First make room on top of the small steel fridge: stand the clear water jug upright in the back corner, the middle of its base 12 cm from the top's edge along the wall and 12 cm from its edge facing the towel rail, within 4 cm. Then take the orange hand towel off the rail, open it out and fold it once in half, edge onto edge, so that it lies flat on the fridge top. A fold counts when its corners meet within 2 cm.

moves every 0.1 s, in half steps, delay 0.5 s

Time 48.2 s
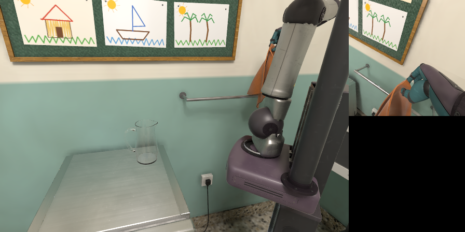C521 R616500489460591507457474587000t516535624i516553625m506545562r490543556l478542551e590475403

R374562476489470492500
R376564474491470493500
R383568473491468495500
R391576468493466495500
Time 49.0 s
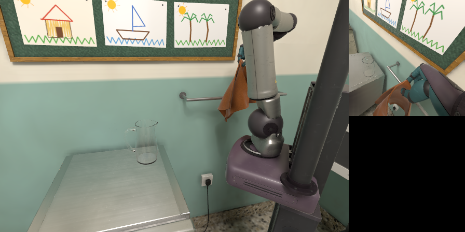C521 R576520480469594483428489569000t516535624i517553625m506545562r490543556l478542551e558479406

R426608451500464498500
R426608451500464498500
R426608451500464498500
R428608451498462498500
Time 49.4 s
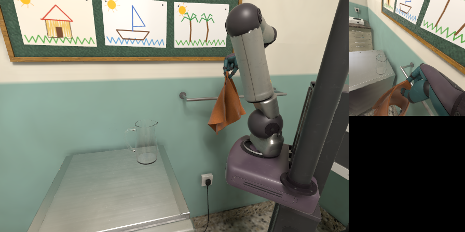C521 R561535473475594475416492554000t517535624i517553625m506545562r490543556l478542551e550481403

R428608449498462498500
R428608449500464498500
R435608444500466498500
R444608437502468498500e481508518
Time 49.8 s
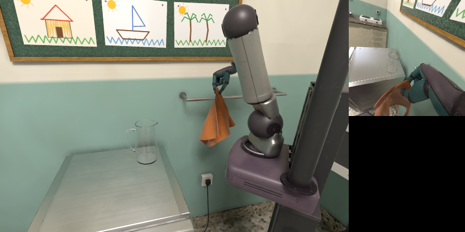C521 R549553466482594471407493535000t517535624i517553625m506545562r490543556l478542551e548483400

R455608431502470498500e466516513
R464608424503472496500e454522510
R469608419503474496500e448526509
R472608417505474497500e440532508
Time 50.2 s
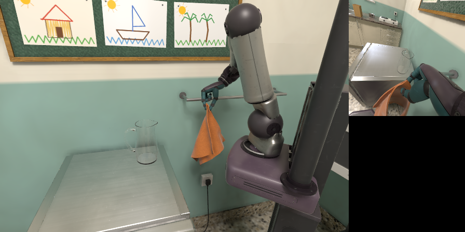C521 R538571457490594467401495515000t517535624i517553625m506545562r490543556l478542551e550482401

R474608417505476497500e430542506
R474608417505476497500e427548504
R474608417502474498500e419558502
R474608415502474498500e417564498
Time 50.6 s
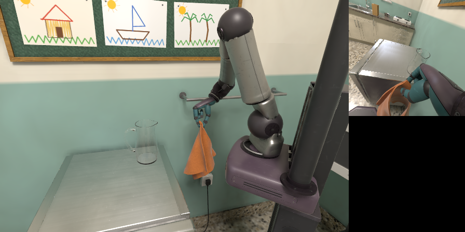C521 R531589445498594467400497498000t517535624i517552625m506545562r490543556l478542551e543485403

R481584435502480498500
R490550460
hold
hold
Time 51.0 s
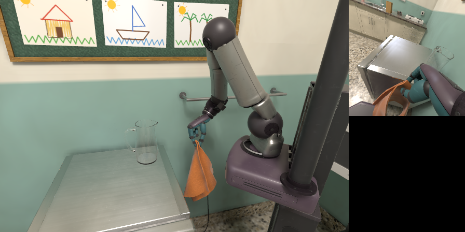C521 R526607432504595469401499484000t517535624i517552625m506545562r490543556l478542551e531492404

hold
hold
hold
R504498501
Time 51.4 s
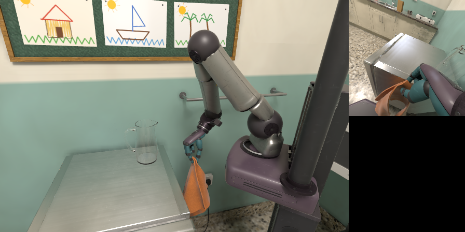C521 R523618424508595470403500475000t517535624i517552625m506545562r490543556l478542551e523499404

hold
R506496501
hold
hold
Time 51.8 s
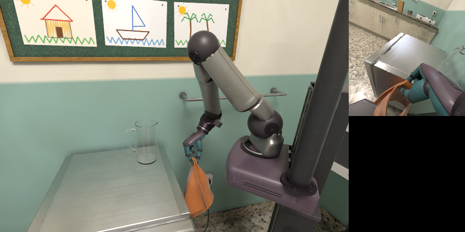C521 R523618424508595470403500475000t517535624i517552625m506545562r490543556l478542551e523499404

hold
hold
hold
hold
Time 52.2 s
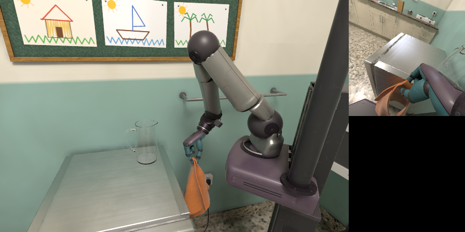C521 R523618424508595470403500475000t517535624i517552625m506545562r490543556l478542551e523499404

hold
hold
hold
hold
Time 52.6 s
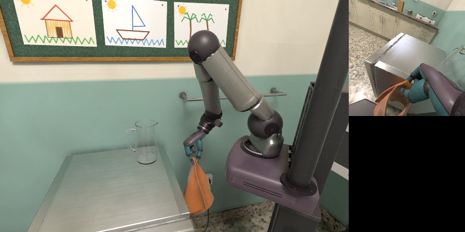C521 R523618424508595470403500475000t517535624i517552625m506545562r490543556l478542551e523499404

hold
hold
hold
hold
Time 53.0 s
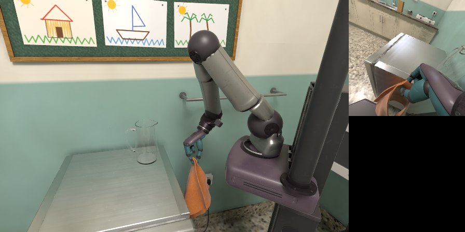C521 R523618424508595470403500475000t517535624i517552625m506545562r490543556l478542551e523499404

hold
hold
hold
hold
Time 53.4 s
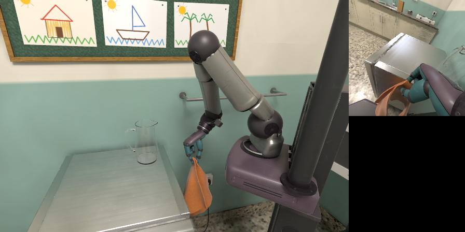C521 R523618424508595470403500475000t517535624i517552625m506545562r490543556l478542551e523499404

hold
hold
hold
hold
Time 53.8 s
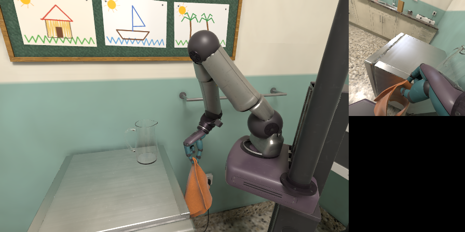C521 R523618424508595470403500475000t517535624i517552625m506545562r490543556l478542551e523499404

hold
hold
hold
hold
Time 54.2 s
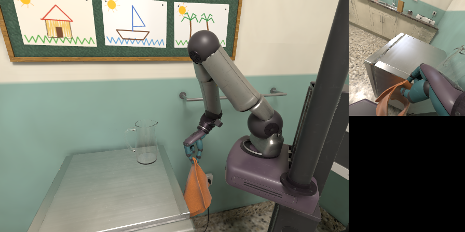C521 R523618424508595470403500475000t517535624i517552625m506545562r490543556l478542551e523499404

hold
hold
hold
hold
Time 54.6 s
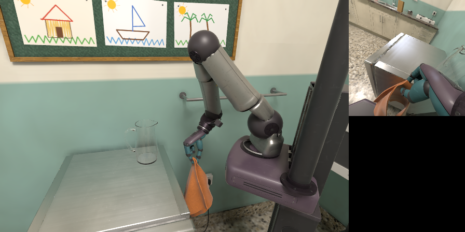C521 R523618424508595470403500475000t517535624i517552625m506545562r490543556l478542551e523499404

hold
hold
hold
hold
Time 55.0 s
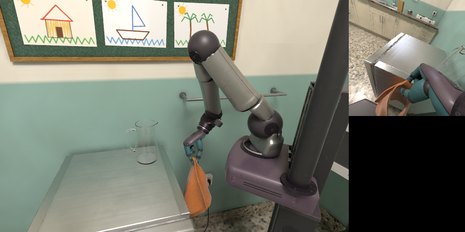C521 R523618424508595470403500475000t517535624i517552625m506545562r490543556l478542551e523499404

hold
hold
hold
hold
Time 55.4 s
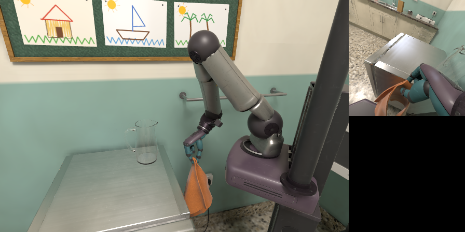C521 R523618424508595470403500475000t517535624i517552625m506545562r490543556l478542551e523499404

hold
hold
hold
hold
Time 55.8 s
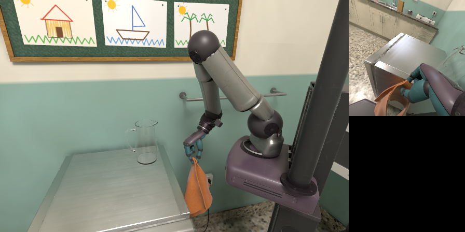C521 R523618424508595470403500475000t517535624i517552625m506545562r490543556l478542551e523499404

hold
hold
hold
hold
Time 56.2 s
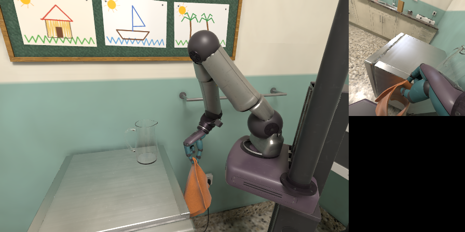C521 R523618424508595470403500475000t517535624i517552625m506545562r490543556l478542551e523499404

hold
hold
hold
hold
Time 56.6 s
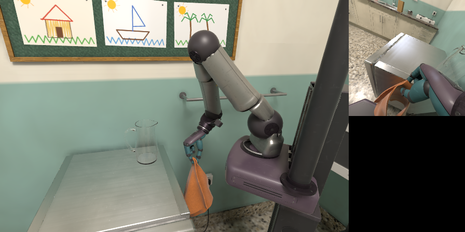C521 R523618424508595470403500475000t517535624i517552625m506545562r490543556l478542551e523499404

hold
hold
hold
hold
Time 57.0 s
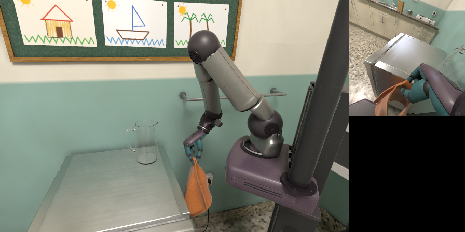C521 R523618424508595470403500475000t517535624i517552625m506545562r490543556l478542551e523499404

hold
hold
hold
hold
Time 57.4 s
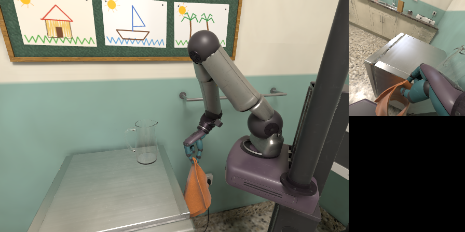C521 R523618424508595470403500475000t517535624i517552625m506545562r490543556l478542551e523499404

hold
hold
hold
hold
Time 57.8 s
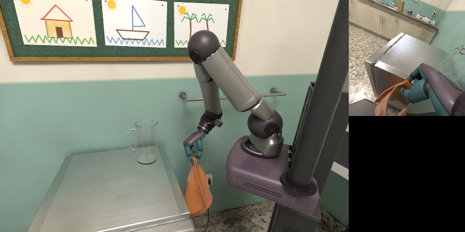C521 R523618424508595470403500475000t517535624i517552625m506545562r490543556l478542551e523499404

hold
hold
hold
R500502500501500492500
R500506498502502484500
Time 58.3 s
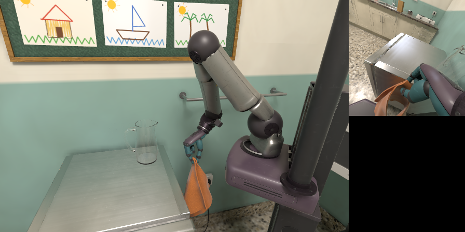C521 R523618424508595470403500475000t517535624i517552625m506545562r490543556l478542551e523499404

R496510497504502472500
R497512495505504462500
R495514495506506456500
R495516493507506452500e494518426
R495516495509506453500e486528427
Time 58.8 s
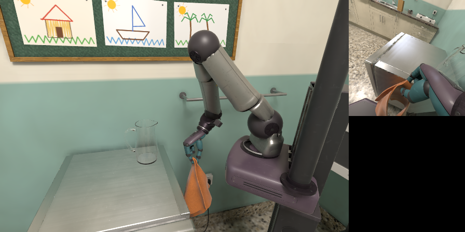C521 R523618424511595470403504476000t517535624i517552625m506545562r490543556l478542551e523499402

R493518495509506453500e482538431
R495518495509506453500e479544436
R495518495509506453500e476550442
R497518495509506453500e471556447
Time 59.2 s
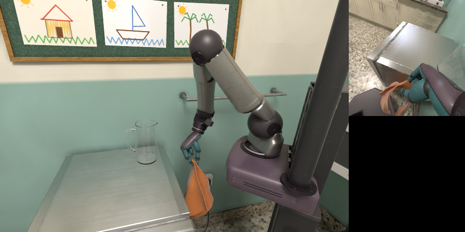C521 R523620423531591472406526479000t517534624i517552625m506545562r490543556l478542551e523500392

R497518495509504453500e469562451
R497520495507506452500e466568457
R495520495507506452500
R487522492506504458500
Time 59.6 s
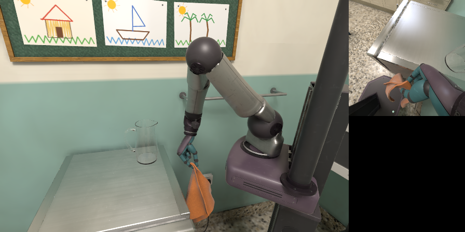C521 R523623422554580474416551483000t517534624i517552624m506545562r490543556l478542551e520506382

R477524489505504468500
R462524480503502480500
R451524477
R441524475e490532486
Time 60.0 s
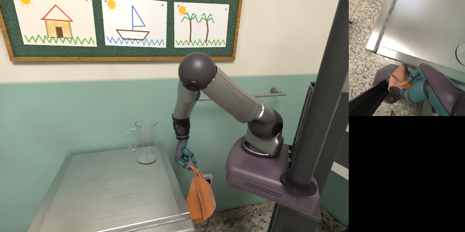C521 R522626421573564475432572488000t517534624i517552624m506545562r490543556l478542551e514517375

R439522475e490532488
R435516476
R432510478
R430504478
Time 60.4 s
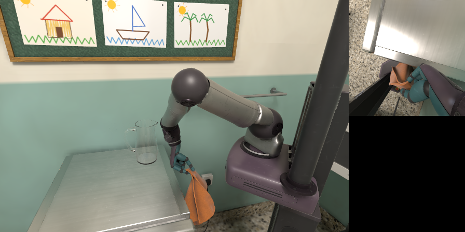C521 R517629419581553475443582491000t517534624i517552624m506545562r490543556l478542551e511525372

R432502480
R442500484
R455498489
R473498494e496512499
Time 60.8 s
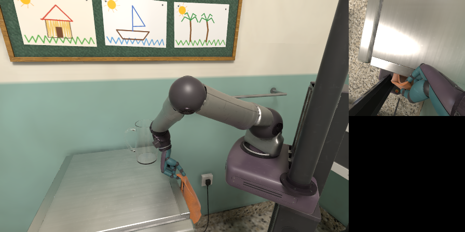C521 R506632415581553476444582491000t517534624i517552624m506545562r490543556l478542551e509529370

hold
hold
hold
hold
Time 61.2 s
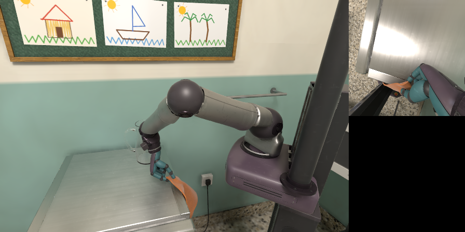C521 R496633412581553476444582491000t517534624i517552624m506545562r490543556l478542551e508531371

hold
hold
hold
hold
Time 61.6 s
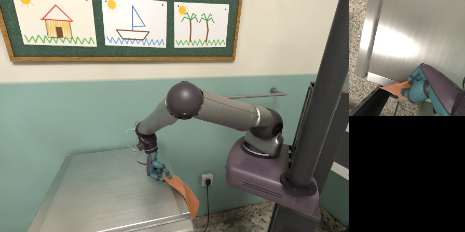C521 R494633411581553475443582491000t516534624i517552624m506545562r490543556l478542551e508532370

hold
hold
hold
hold
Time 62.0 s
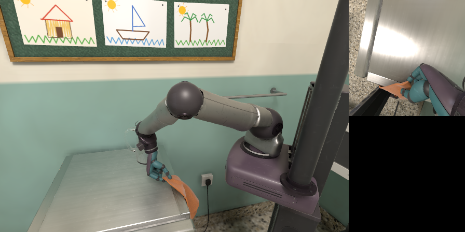C521 R494633411581553475443582491000t516534624i517552624m506545562r490543556l478542551e508532370

hold
hold
hold
hold
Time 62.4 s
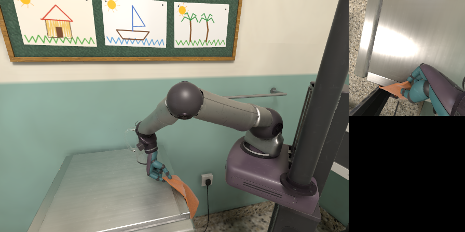C521 R494633411581553475443582491000t516534624i517552624m506545562r490543556l478542551e508532370

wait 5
R490500497
R477500493
R457500488
R442500484
R432500480
R428500480e487528508
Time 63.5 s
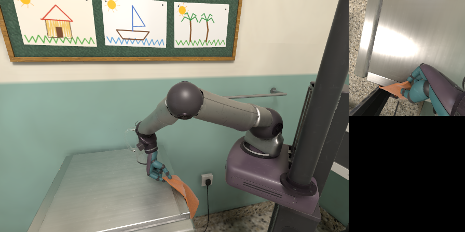C521 R494633411581553475443582491000t516534624i517552624m506545562r490543556l478542551e508532370

R428500480e484532510
R426500479500500502500
R425500477499500508500
R423500477500500514500
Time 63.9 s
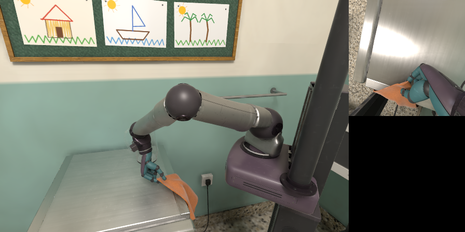C521 R485633409581553476443582491000t516534624i517552624m506545562r490543556l478542551e507535372

R421498476499500518500
R421498476501502520500
R419498476499502522500e493518507
R419498474501500522500e493518505
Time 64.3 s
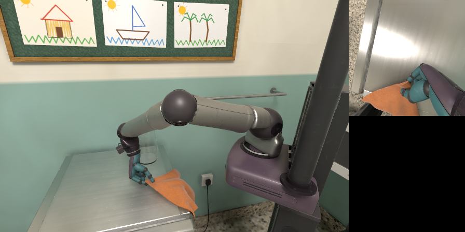C521 R473633406581554476443581491000t516534624i517552624m506545562r490543556l478542551e504539374

R421500476501500522500e493518507
R422500479501500522500e493518509
R426500481501502524500
R428500482501502524500
